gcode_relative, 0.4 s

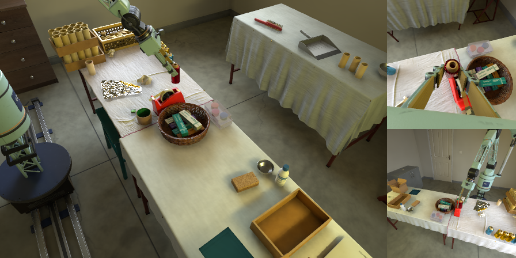R 927 -405 232, 48 -21 -86, -41 -91 -1, 46. Base. Camera 364 -1514 1055, 37 59 -72, 85 -53 1

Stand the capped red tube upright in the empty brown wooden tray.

G91 G1 X1.1 Y-110.8 Z0.1 A-0.1 B0.0 C-5.4 S43.6
